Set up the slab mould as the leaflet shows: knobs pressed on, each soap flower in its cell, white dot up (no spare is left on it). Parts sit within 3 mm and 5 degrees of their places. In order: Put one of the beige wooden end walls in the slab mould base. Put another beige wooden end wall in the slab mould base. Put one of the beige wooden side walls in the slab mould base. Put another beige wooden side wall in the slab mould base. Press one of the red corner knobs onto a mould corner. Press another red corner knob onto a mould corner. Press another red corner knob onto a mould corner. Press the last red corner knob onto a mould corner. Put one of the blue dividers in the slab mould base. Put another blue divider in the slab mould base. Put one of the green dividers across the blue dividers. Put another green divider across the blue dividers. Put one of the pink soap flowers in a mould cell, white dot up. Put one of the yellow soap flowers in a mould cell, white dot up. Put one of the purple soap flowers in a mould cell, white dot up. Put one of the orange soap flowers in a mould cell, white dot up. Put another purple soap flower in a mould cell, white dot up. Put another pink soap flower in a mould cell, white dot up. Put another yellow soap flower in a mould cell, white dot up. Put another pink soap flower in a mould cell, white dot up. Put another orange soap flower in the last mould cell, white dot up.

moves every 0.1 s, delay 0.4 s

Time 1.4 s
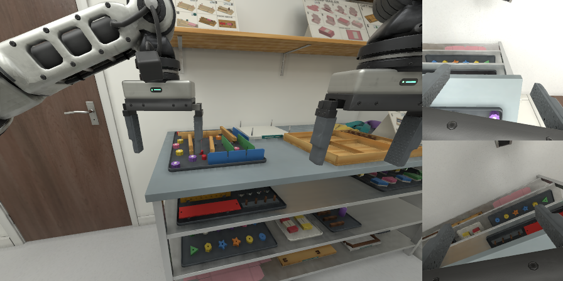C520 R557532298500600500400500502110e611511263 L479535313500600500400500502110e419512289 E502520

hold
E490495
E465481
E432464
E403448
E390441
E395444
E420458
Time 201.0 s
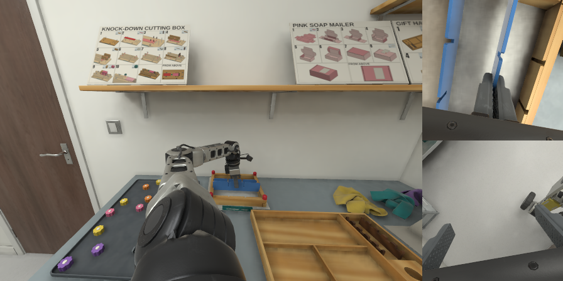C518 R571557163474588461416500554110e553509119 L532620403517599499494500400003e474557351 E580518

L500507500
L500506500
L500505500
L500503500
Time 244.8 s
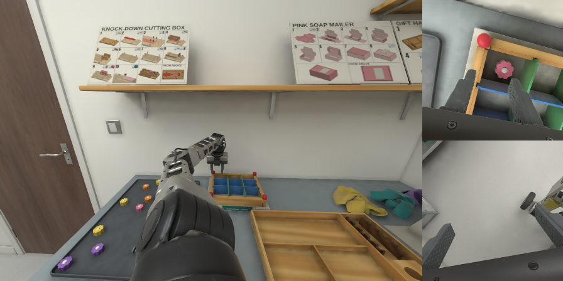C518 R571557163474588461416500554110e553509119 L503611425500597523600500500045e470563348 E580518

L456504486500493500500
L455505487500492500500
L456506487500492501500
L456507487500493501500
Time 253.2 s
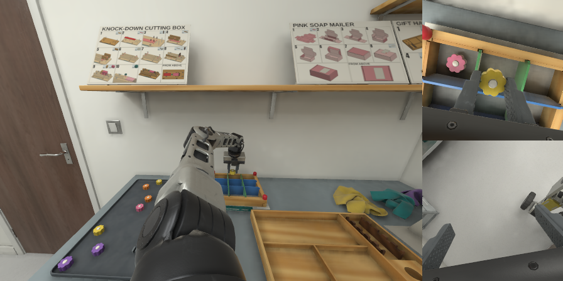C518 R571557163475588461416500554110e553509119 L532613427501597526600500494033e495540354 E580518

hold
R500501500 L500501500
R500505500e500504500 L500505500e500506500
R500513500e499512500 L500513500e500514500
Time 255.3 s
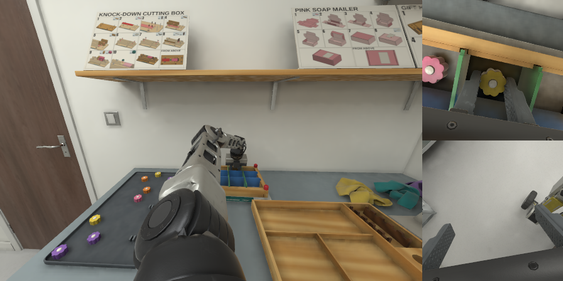C518 R571557163474588461416500554110e553509120 L533615428501597526600500494033e497540354 E580518

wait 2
L500501500500500500514
L500501500500500500504
L500501500500500500496
L500500500500500500496
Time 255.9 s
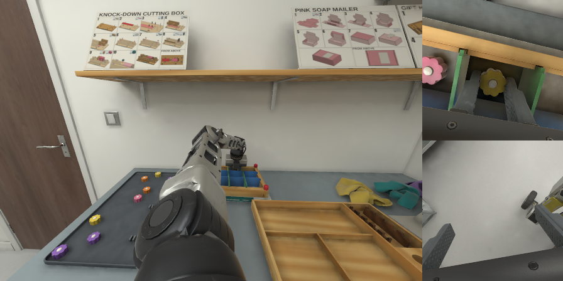C518 R571557163474588461416500554110e553509120 L533615428501597526600500494033e498541354 E580518

L500500500500500500496
L500500500500500500496
hold
hold
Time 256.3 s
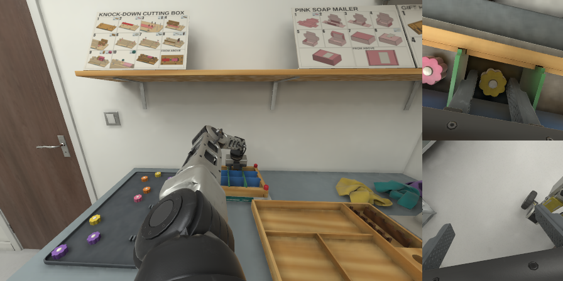C518 R571557163474588461416500554110e553509120 L533616428501597526600500494042e498541354 E580518

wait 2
L500500500500500500503
hold
L500500500500500500497
hold
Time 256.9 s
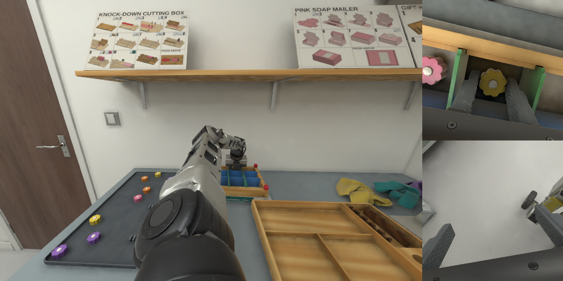C518 R571557163474588461416500554110e553509120 L533616428501597526600500494039e498541354 E580518

hold
L500499500
R500496500e500495500 L500495500e500496500
R500487500e500487500 L500488500e501488500
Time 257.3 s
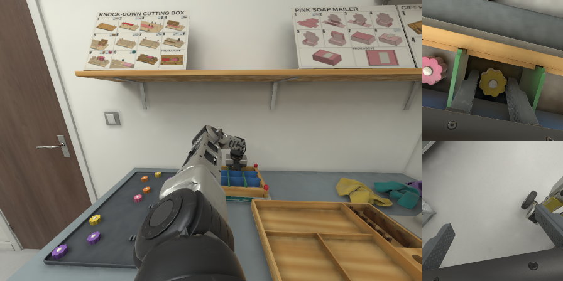C518 R571557163474588461416500554110e553509120 L533616428501597526600500494036e498541354 E580518

R500480500e500481500 L500480500e500481500
R500476500e500479500 L500475500e498478500
R500475500e499478500 L500475499e498478500
R500478500e499479500 L500478500e499479500
R500481500e500481500 L500481500e500481500
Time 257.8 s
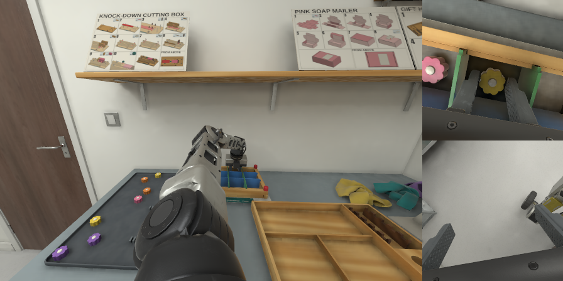C518 R571557163474588461416500554110e553507120 L533615428501597526600500494036e498539354 E580518

R500485500e501483499 L500486500e502483500
Re501488499 L500493500e503488500
R500499500
R500500500
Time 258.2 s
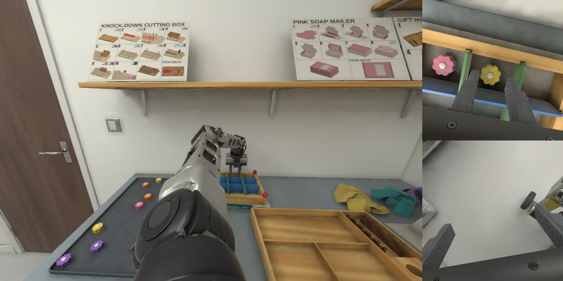C518 R571555163475588461416500554110e553508120 L533614428501597526600500494036e497540354 E580518

hold
hold
L489499500500499500509
L478498499
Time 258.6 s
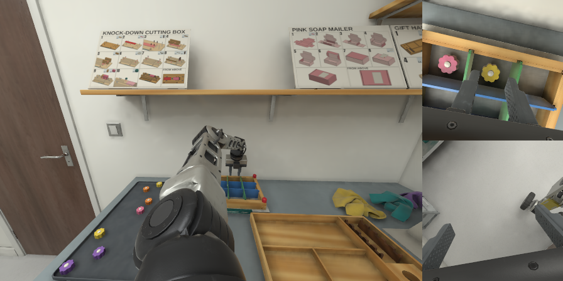C518 R571557163474588461416500554110e553509120 L533616428501597526600500494036e498541354 E580518

L474500498
L478501497e461538497
L479501497501499500500e466548494
L471500498502498500500e471545490
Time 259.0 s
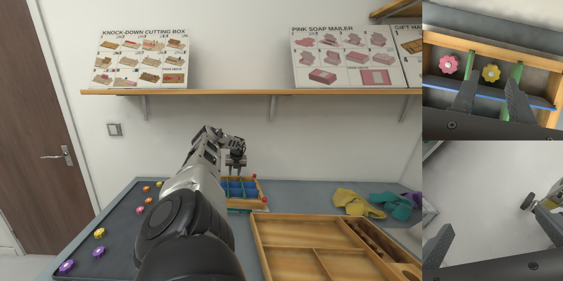C518 R571557163474588461416499554110e553509120 L528615428501597526600500495045e492542354 E580518

L461499498502498500500e472536487
L456498497501498500500e472527486
L453498497501497501500
L454498498502497501500
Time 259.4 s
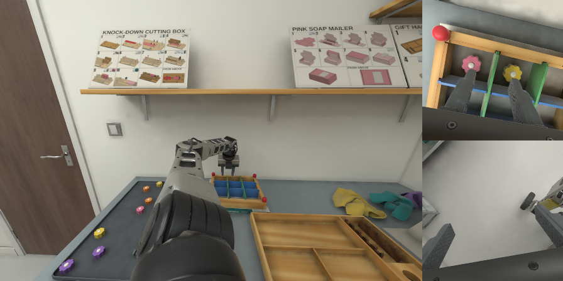C518 R571557163474588461416500554110e553508119 L520615426501596527600500496045e477559351 E580518

L455499497
L455501496501498500500
L457504497501498500500
L457507497501498501500
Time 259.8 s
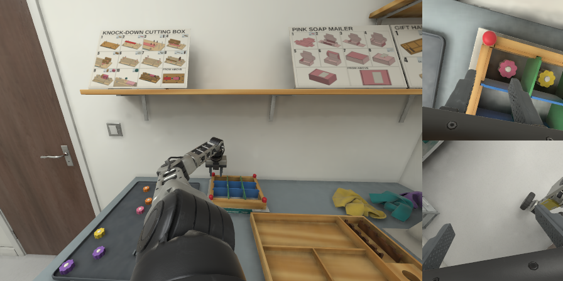C518 R571557163474588461416500554110e553509120 L501615425500596529600500499045e465569345 E580518

L458510497502498501500
L458512496502498500500
L459513496501498500500
L459513496501498500500
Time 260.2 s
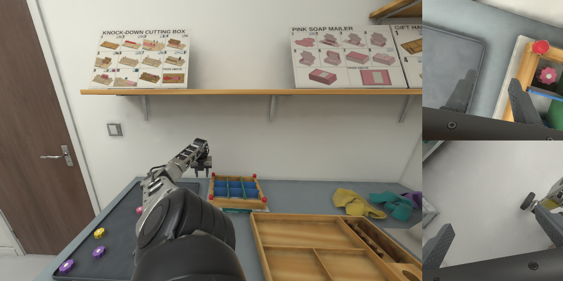C518 R571557163474588461416500554110e553509120 L479616423499595531600500502045e456573338 E580518

L459513497501498500500
L460512497501498501500
L464510498
L471508498501499500500
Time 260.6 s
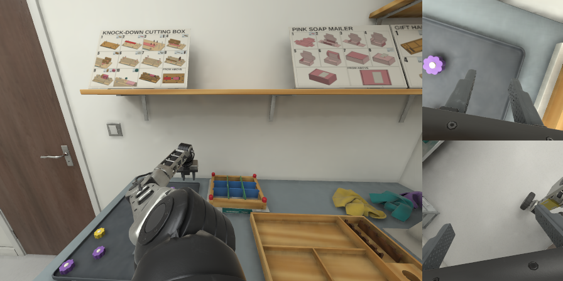C518 R571557163474588461416500554110e553509120 L463621421499595532600500505045e450576332 E580518

L478507498
L487504499501499500500
L495501500
hold
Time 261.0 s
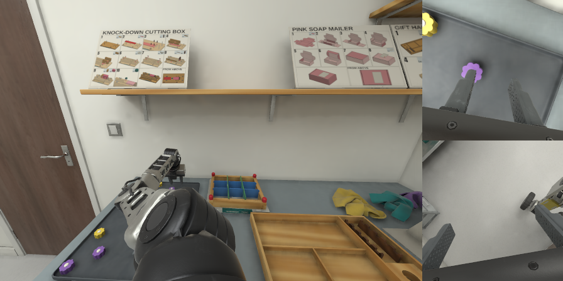C518 R571557163474588461416500554110e553509120 L447626420497594533600500507045e446576329 E580518

hold
Le504504501
Le508509501
Le511513502
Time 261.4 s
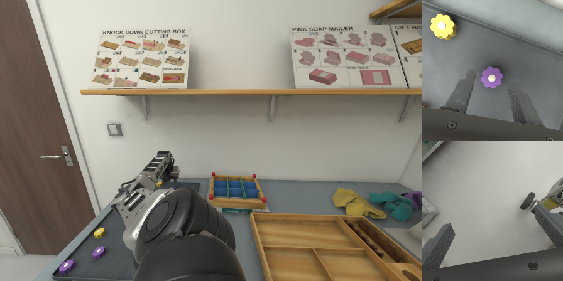C518 R571557163474588461416500554110e553509120 L442628419497594534600500508045e445576328 E580518

Le514515503
Le515515503
Le515513504
Le514510504
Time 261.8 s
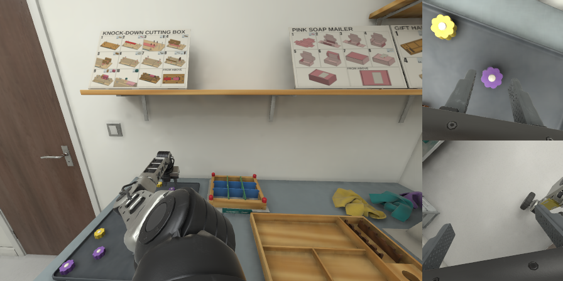C518 R571558163475588461416500554110e553509119 L442628419497594534600500508045e448580329 E580518

hold
hold
L500506501
L501511501
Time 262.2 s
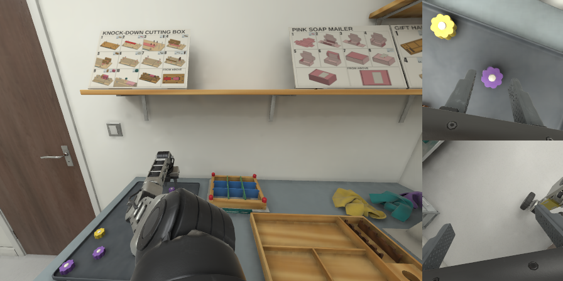C518 R571557163474588461416500554110e553509119 L442628419498594534600500508045e455586330 E580518

L501514502e497499500
L501515502500499500500e495496500
L500513501e496497500
L501509501e498498500
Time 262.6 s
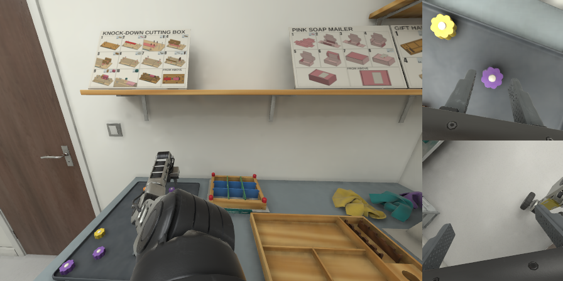C518 R571558163475588461416500554110e553509120 L442630420497594534600500508045e456586330 E580518

L501505500500500500500
hold
hold
hold
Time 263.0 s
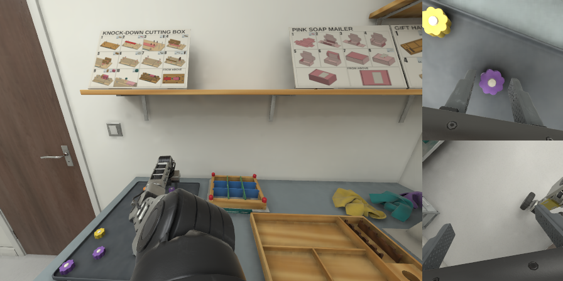C518 R571557163474588461416500554110e553509119 L442635420497594534600500509045e454585330 E580518

L500500500500500500496
hold
L500500500500500500496
hold
L500500500500500500496
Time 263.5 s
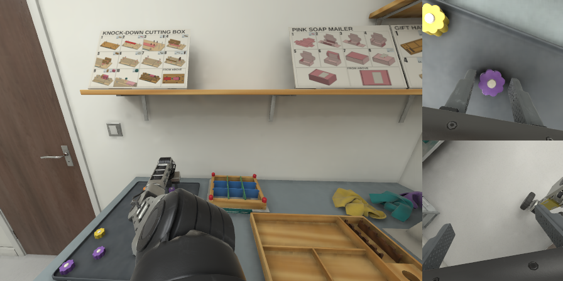C518 R571557163474588461416500554110e553509120 L442636420497594534600500509045e454585330 E580518

hold
L500500500500500500496
hold
L499500500500500500496
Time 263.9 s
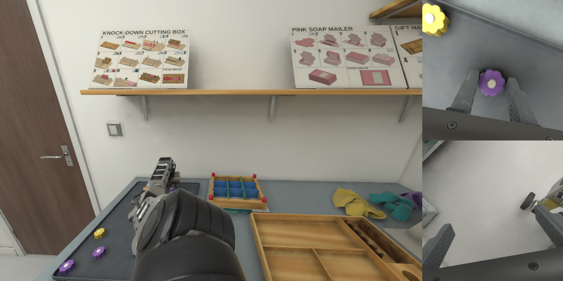C518 R571557163474588461416500554110e553509120 L442636420497594534600500509033e454585330 E580518

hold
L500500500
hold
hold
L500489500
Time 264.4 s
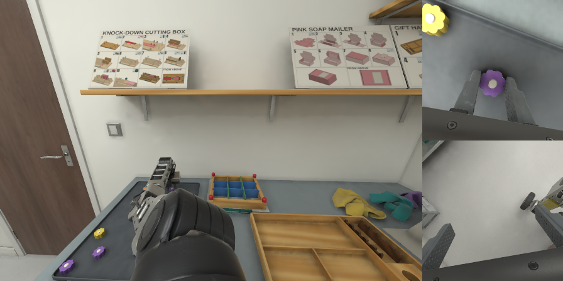C518 R571557163474588461416500554110e553509120 L442636420497594534600500509033e454585330 E580518

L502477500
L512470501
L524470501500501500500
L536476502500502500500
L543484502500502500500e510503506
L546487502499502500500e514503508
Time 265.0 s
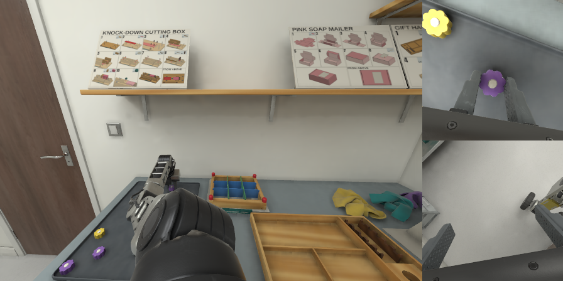C518 R571557163475588461416500554110e553509120 L443630420497594534600500509033e452583330 E580518

L546487502499502500500
L547487503500503499500
L546488502
L546489502500502500500
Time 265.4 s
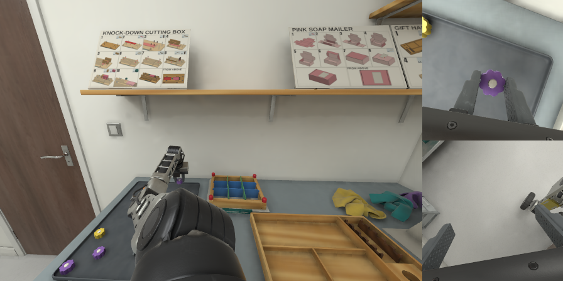C518 R571557163474588461416500554110e553509120 L459620421497594535600501507033e456584332 E580518

L547491503500502500500
L547494503500502500500
L546497502500502499500
L547499503500502499500
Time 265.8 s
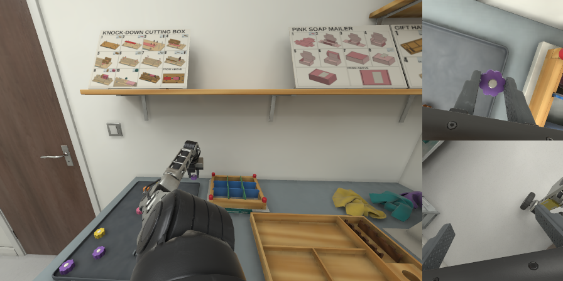C518 R571557163475588461416500554110e553509120 L482614422498594534600501503033e462582337 E580518

L547500503500502500500e524491513
L547500503500503500500
L548500502
L547500502500502499500
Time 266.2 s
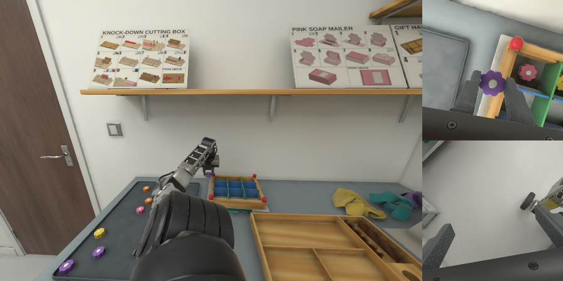C518 R571557163475588461416500554110e553509120 L503612424499594534600501500033e470578343 E580518

L545500502500502499500
L542500502500502499500e531489507
L539500501500502499500e532494504
L537502501e533497501
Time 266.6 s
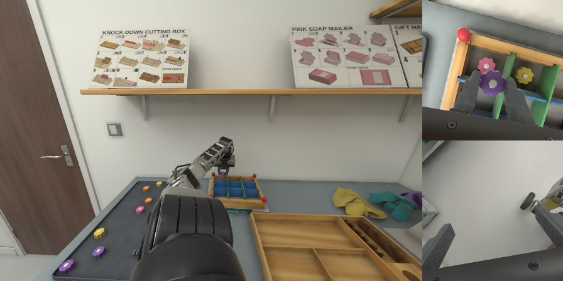C518 R571557163475588461416500554110e553509120 L524613425500594534600501497033e481571349 E580518

L535506502
L533508501
L527508501500501500500
L518506501
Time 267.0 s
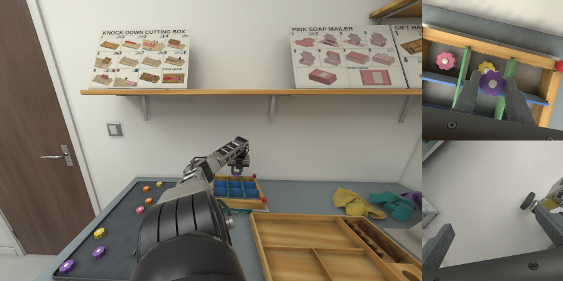C518 R571557163475588461416500554110e553509120 L539613426501594534600501495033e495567351 E580518

hold
L502501500
hold
hold
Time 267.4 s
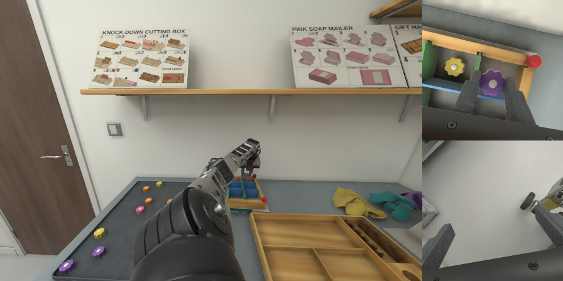C518 R571557163475588461416500554110e553509120 L551616426501594534600500494033e509567349 E580518

L500502501
L500504501
L501509501
L500513500
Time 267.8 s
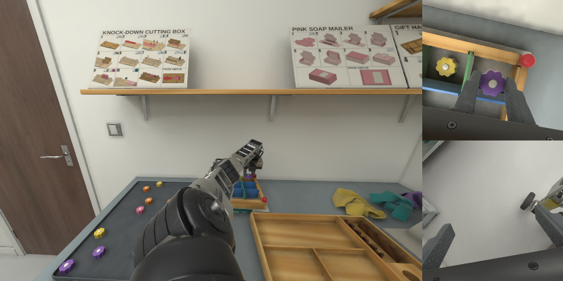C518 R571557163474588461416500554110e553509120 L553617427502594534600500494033e510567349 E580518

L500515500
L500516500
L501515500
L500514500
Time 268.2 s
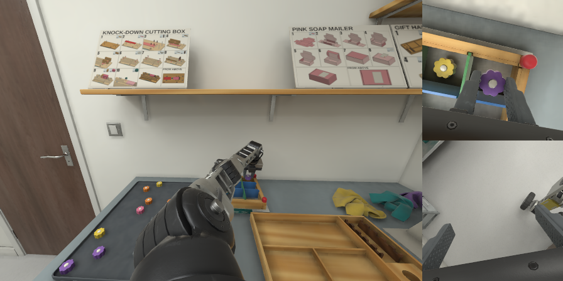C518 R571557163474588461416500554110e553509120 L553620427501594534600500494033e511568349 E580518

L500512500
L500511500
L501508500
L501505500
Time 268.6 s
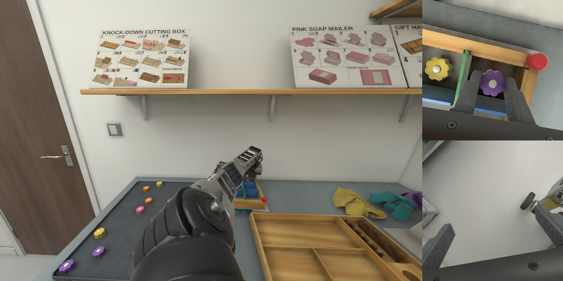C518 R571557163474588461416500554110e553509120 L553627427502594534600500494033e513569348 E580518

L500504500
L500503500
hold
hold
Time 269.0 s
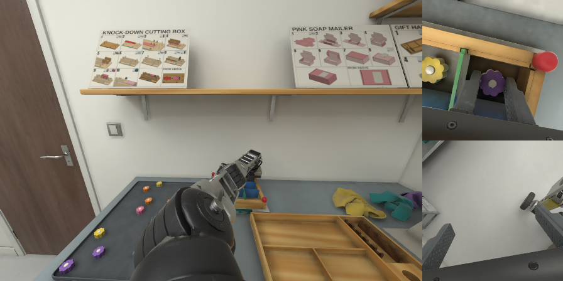C518 R571557163474588461416500554110e553509120 L553630427502594534600500494033e515570347 E580518

hold
L499500500500500500514
L499500500500500500506
L500500501
L500500500500500500496
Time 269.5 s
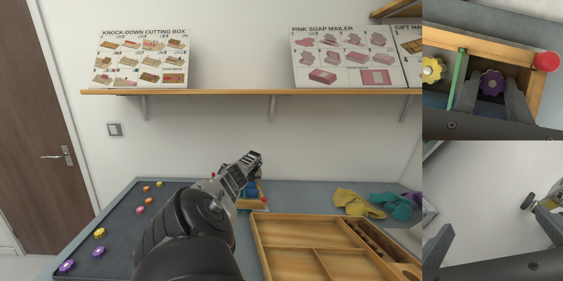C518 R571557163474588461416500554110e553509120 L553631427502594534600500494033e516570347 E580518

hold
L500500500501500500496
hold
hold
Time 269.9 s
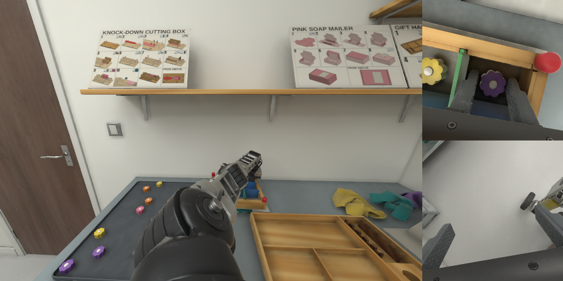C518 R571557163474588461416500554110e553509120 L553631427502594534600500494042e516570347 E580518

hold
hold
L500495500
L500490500
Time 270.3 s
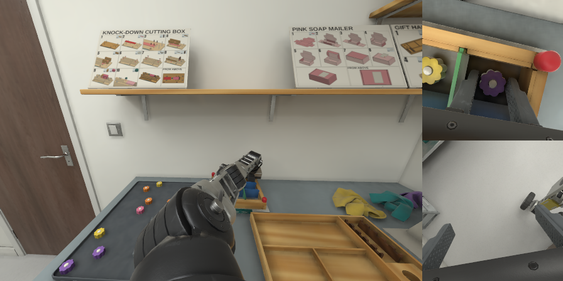C518 R571557163474588461416500554110e553509120 L553631427502594535600501494038e515570347 E580518

L500485500
L500481501
L500479501
L500480500
L500482499
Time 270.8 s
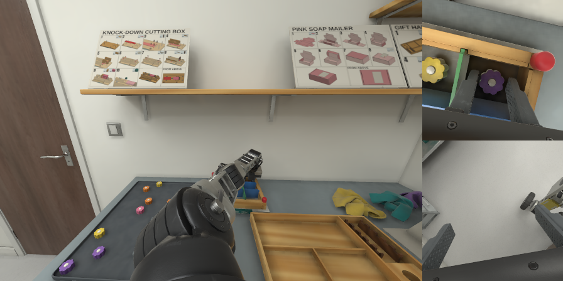C518 R571557163474588461416500554110e553509120 L553626427502594535600501494038e513570347 E580518

L500485499
L500488500
L498491500
L489495498499498500500
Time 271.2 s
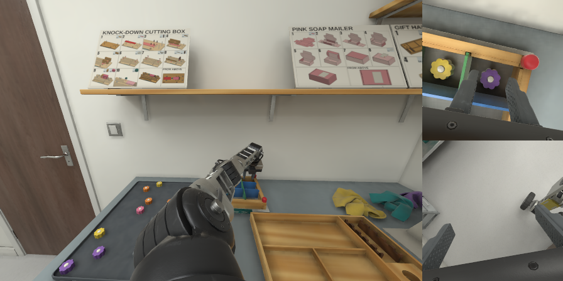C518 R571557163474588461416500554110e553509120 L553618427502594535600501494038e511568349 E580518

L478499495499496500507e469499506
L469500494499495499500e456492508
L464500493498494499500e452479508
L464499492498494500500e456463507
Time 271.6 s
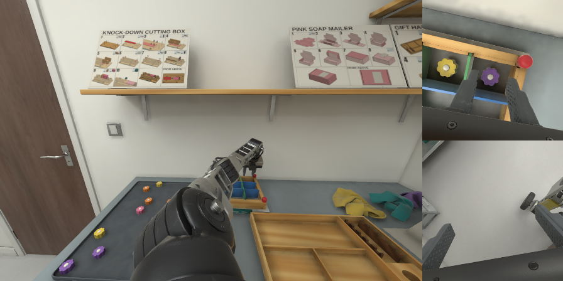C518 R571557163474588461416500554110e553509120 L551615427501594534600501495038e507567350 E580518

L468499492498495500500e468446506
L471499492498495500500e484434501
L466499491498494500500e494434496
L459499490498493500500
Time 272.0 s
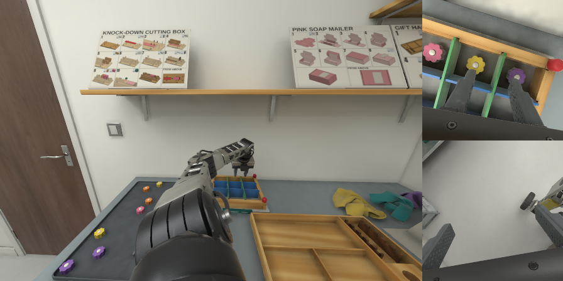C518 R571557163474588461416500554110e553509119 L535615423498594533600500504045e488558353 E580518

L453498491498491499500
L452500490497491499500
L453500489497492500500
L453500489498492500500
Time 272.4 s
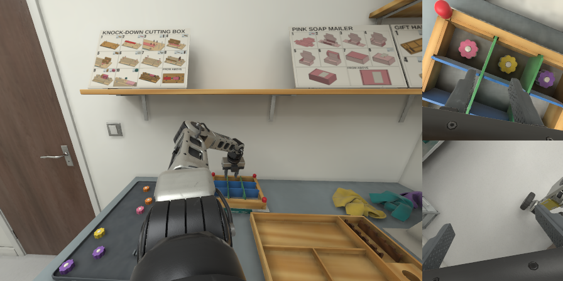C518 R571557163474588461416500554110e553509120 L521614420496595531599501512045e483531352 E580518

L454499490498492500500
L455500490498492500500
L455502490498493500500
L454504491498493500500
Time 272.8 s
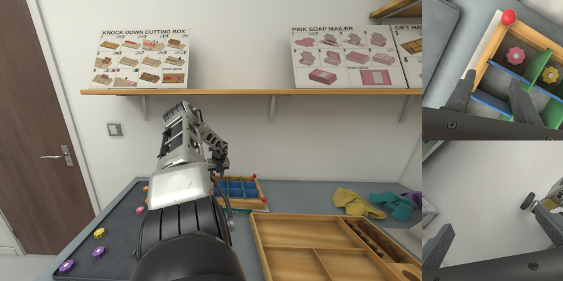C518 R571557163474588461416500554110e553509120 L501614415493596527597500525045e478520347 E580518

L455506491498492500500
L456508490498492500500
L456509490499492500500
L456509490499492499500
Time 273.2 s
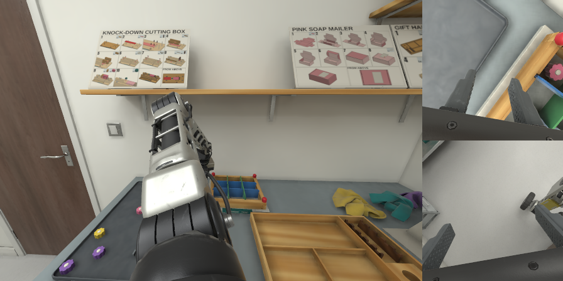C518 R571557163474588461416500554110e553509120 L481615411491597524593500536045e471516344 E580518

L457509490498492499500
L456509491498493500500e480509495
L456509491499493500500
L457509490499492499500
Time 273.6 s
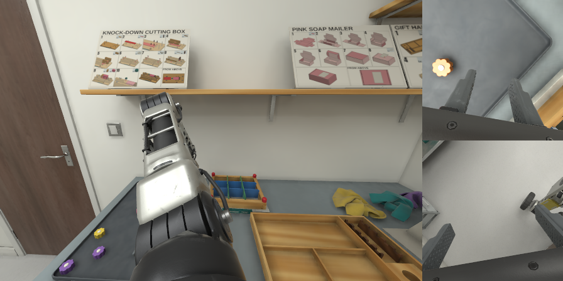C518 R571557163474588461416499554110e553509120 L461619406489597520588500547045e465516342 E580518

L457509490498492499500
L457509490498492500500
L460509491499493500500
L464508492499494499500
